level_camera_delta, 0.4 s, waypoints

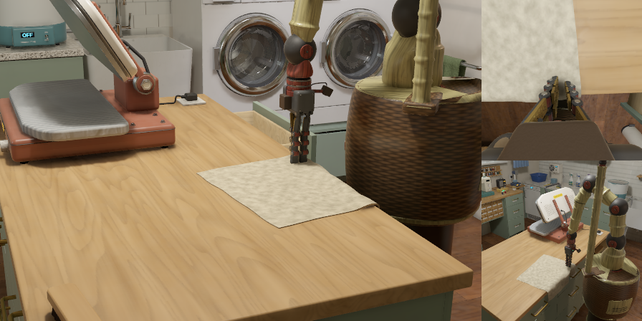R 149 584 1811, 0 100 0, -37 0 93, 14. Camera 1505, 0 32 95, 100 0 0

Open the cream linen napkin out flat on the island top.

R500502500500500500501
